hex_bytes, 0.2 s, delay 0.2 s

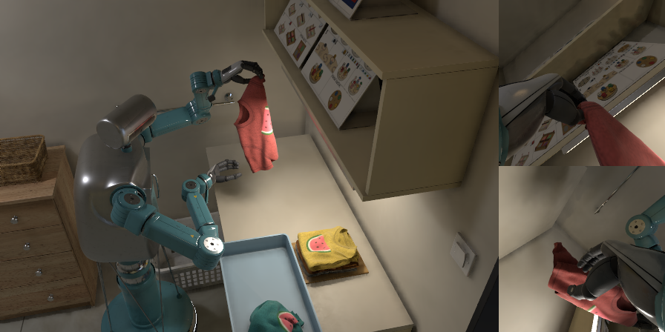R -83 1101 1446, 98 0 20, -20 0 98, 42, tips 15 18 124, 21 75 125, 4 75 125. L 11 747 1537, 91 41 3, -41 91 -1, 3, tips 13 -41 123, 21 -59 125, 4 -60 125. Base. Camera 1378, -2 60 80, 100 3 0

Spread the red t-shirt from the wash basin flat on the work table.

8008008008008008008E9800800800800800800800800800800800800800800800FFF800800800800800800800800800800800800
